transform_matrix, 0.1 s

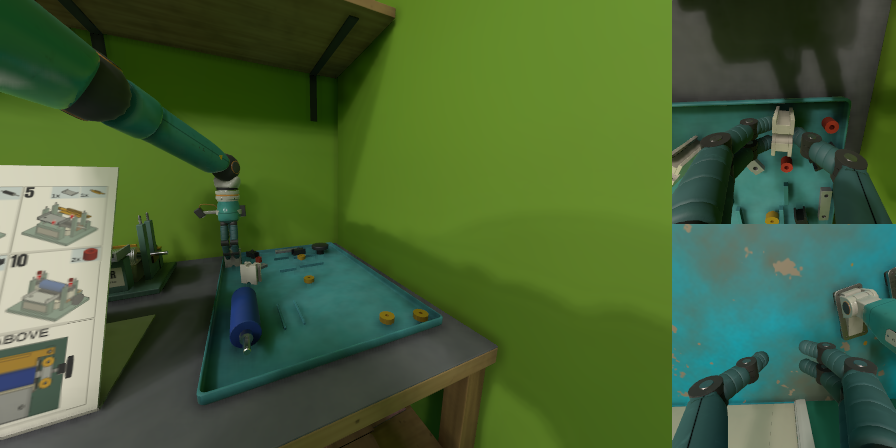R -83 -337 347, 0 0 -100, 34 94 0, 33, tips 0 -26 146, 12 24 147, -12 24 147. L 386 714 846, 0 0 -100, 43 90 0, 15, tips 0 15 145, 12 -17 147, -12 -18 146. Base. Head 46 11. Camera 170 67 1046, 68 70 -19, 72 -70 0
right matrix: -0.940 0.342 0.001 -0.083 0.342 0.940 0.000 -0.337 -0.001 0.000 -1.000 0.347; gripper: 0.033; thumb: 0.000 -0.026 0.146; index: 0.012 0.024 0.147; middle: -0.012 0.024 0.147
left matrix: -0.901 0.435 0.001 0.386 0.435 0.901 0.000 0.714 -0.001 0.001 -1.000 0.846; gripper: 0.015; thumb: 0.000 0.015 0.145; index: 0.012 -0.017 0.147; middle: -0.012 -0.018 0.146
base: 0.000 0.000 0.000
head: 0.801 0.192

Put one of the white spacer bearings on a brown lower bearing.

right matrix: -0.940 0.342 0.001 -0.083 0.342 0.940 0.000 -0.336 -0.001 0.000 -1.000 0.347
left matrix: -0.901 0.435 0.001 0.386 0.435 0.901 0.000 0.713 -0.001 0.001 -1.000 0.846; gripper: 0.000; thumb: 0.000 -0.013 0.129; index: 0.012 0.008 0.136; middle: -0.012 0.006 0.136
head: 0.801 0.191
